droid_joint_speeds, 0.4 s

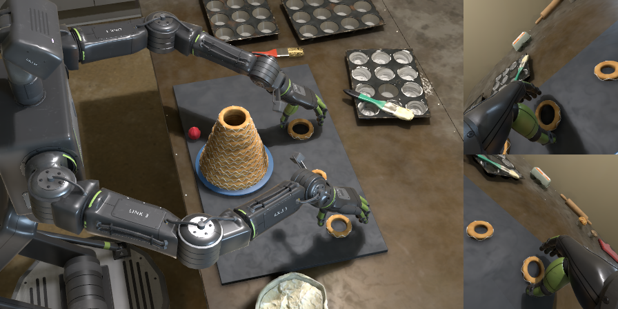R joints 85 34 -95 61 72 -46 29, 690 -245 855, 2 0 -100, 99 10 2, 80, tips 15 -1 124, 21 94 126, 4 95 125, -13 95 122, -28 96 107. L joints 82 14 -90 55 59 -54 45, 692 77 851, 2 0 -100, -99 10 -2, 89, tips 15 5 124, 21 -99 125, 4 -99 125, -13 -99 122, -28 -98 106. Torso joints 363. Base. Camera 202 -1134 2288, 15 62 -77, 97 -23 0

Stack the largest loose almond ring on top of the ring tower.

[0.00, 0.00, 0.00, 0.00, 0.00, 0.00, 0.00, 0.16, 0.000, 0.000, 0.000, 0.000, 0.000, 0.000, 0.000, 0.000, 0.000, 0.000, 0.000, 0.000, 0.000, 0.000, 0.000, -0.07, -0.02, -0.01, -0.04, -0.05, 0.06, 0.02, 0.13, 0.000, -0.014, 0.002, 0.000, 0.008, 0.001, 0.000, 0.003, 0.001, 0.000, 0.005, 0.000, 0.001, 0.006, 0.002, 0.000, 0.000, 0.000, 0.000]
